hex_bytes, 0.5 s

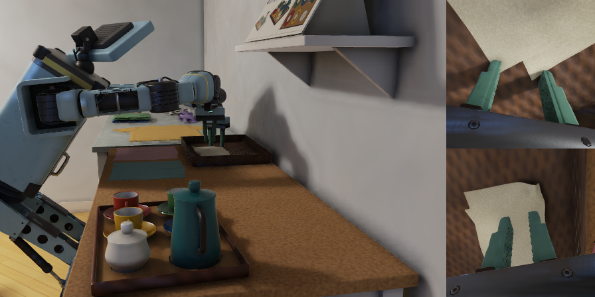R -52 295 1645, 0 100 0, -98 0 -19, 20. L -30 359 1880, 0 100 0, -89 0 46, 44. Base. Camera 378, 0 20 98, 100 0 0

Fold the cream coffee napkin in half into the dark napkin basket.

800800800800800800D227FB84580080A7FF7FEB52800800800
